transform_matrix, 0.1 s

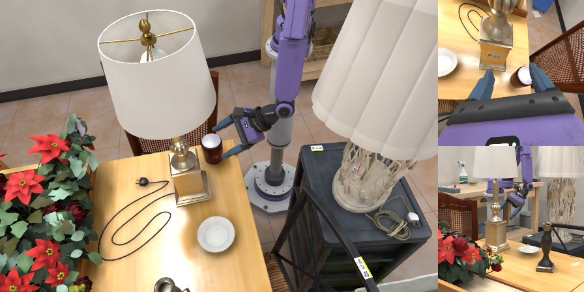R 32 -462 172, -65 -42 -63, -74 53 41, 75. Camera 402 -898 847, -42 48 -77, 81 58 -8
matrix: -0.160 -0.741 -0.652 0.032 -0.734 0.531 -0.423 -0.462 0.660 0.411 -0.629 0.172; gripper: 0.075

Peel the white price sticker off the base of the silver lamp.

matrix: 0.070 -0.758 -0.649 0.039 -0.763 0.378 -0.525 -0.480 0.643 0.532 -0.551 0.156
